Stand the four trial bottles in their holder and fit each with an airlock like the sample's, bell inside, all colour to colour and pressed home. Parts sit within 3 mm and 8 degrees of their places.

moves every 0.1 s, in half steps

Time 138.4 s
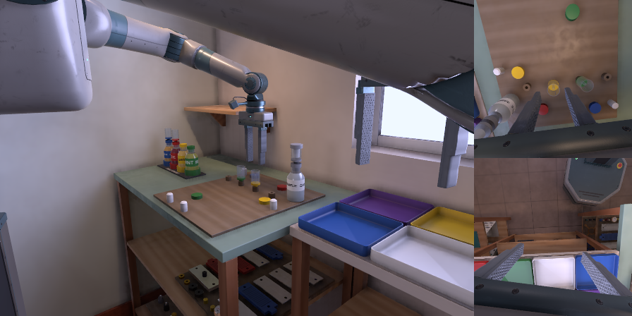C513 R559535361500600500457500590128e533495285 L513567507500600500439499579053e440463534

L500508496499500498500
hold
hold
hold
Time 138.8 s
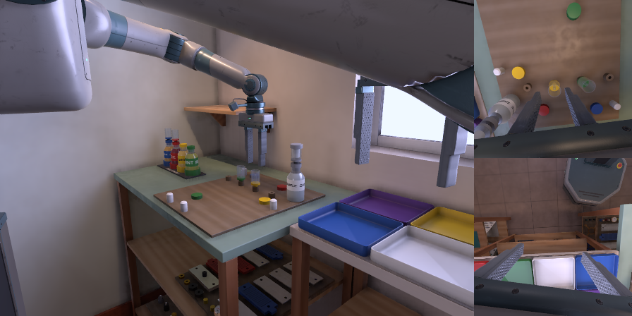C513 R559535361500600500457500590128e533495285 L513567506500600500439500579053e440464534

hold
hold
hold
hold
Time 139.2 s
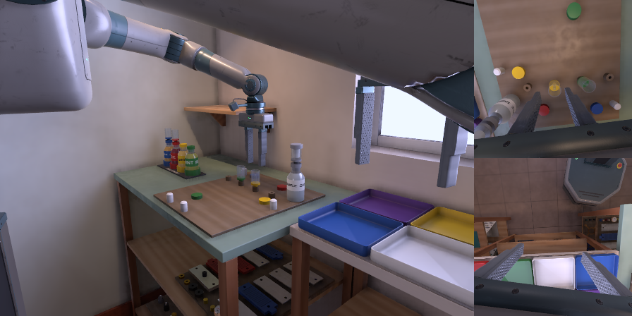C513 R559535361500600500457500590128e533495285 L513567506500600500439500579053e440464534

L496500502
hold
hold
hold
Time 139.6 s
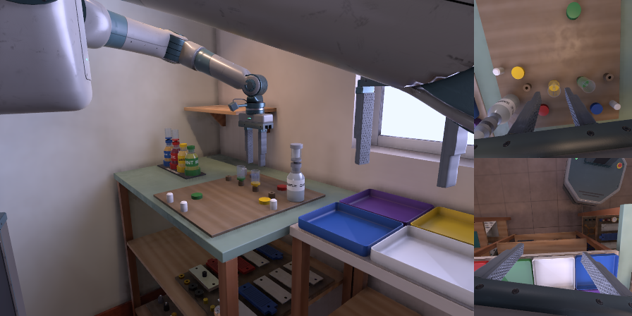C513 R559535361500600500457500590128e533495285 L513568507500600500439500579053e440464534

hold
L496518502e511508494
L496540505e510522492
L495556503e513530491
